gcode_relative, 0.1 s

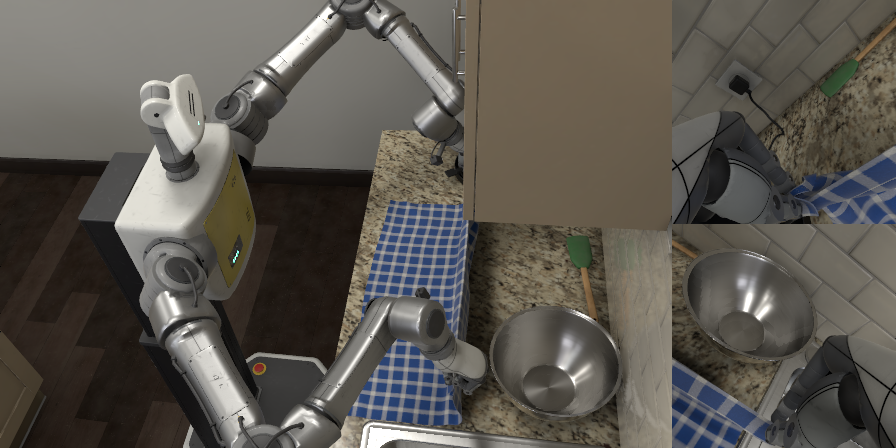R 616 -242 184, -21 0 -98, 98 -1 -21, 0, tips 17 40 135, 18 55 136, 7 48 68, -11 46 60. L 619 353 172, -8 22 -97, -99 -17 4, 0, tips 17 -41 136, 22 -54 136, 7 -48 68, -11 -47 60. Camera 660 -923 1409, -21 64 -74, 98 18 -13

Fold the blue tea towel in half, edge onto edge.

T1 G91 G1 X-17.1 Y0.5 Z-5.2 A0.1 B2.1 C0.0 S0.0
T2 G91 G1 X-15.9 Y0.6 Z-4.5 A-2.2 B1.1 C-0.3 S0.3
